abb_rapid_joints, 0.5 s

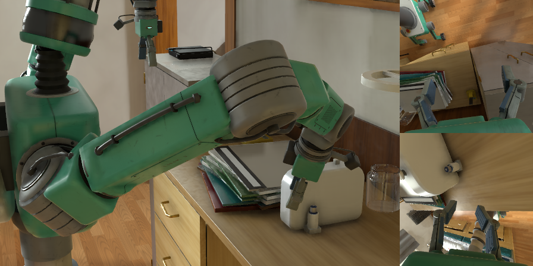R joints 133 38 43 105 145 50 66, 488 -177 126, -2 47 -88, -53 -75 -39, 41. L joints 162 -3 -49 100 17 -72 -52, 364 546 285, 0 0 -100, 0 100 0, 116. Torso joints 230. Base. Camera -36 -1145 592, 30 91 -29, 95 -32 -1
T_ROB_R: MoveAbsJ [133.4,37.7,43.3,105.4,144.9,50.0,66.2], vmax, fine, tool0;
T_ROB_R: g_MoveTo 41.2;
T_ROB_L: MoveAbsJ [162.0,-3.3,-48.9,99.5,16.6,-71.5,-52.5], vmax, fine, tool0;
T_ROB_L: g_MoveTo 116.0;
Set_torso [229.7];
Set_base [0.0,0.0,0.0];

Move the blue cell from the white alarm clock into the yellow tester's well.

T_ROB_R: MoveAbsJ [118.0,36.4,53.5,88.6,146.0,53.8,107.8], vmax, fine, tool0;
T_ROB_L: MoveAbsJ [162.1,-3.3,-49.0,99.5,16.6,-71.6,-52.5], vmax, fine, tool0;
Set_base [0.0,-0.1,0.0];
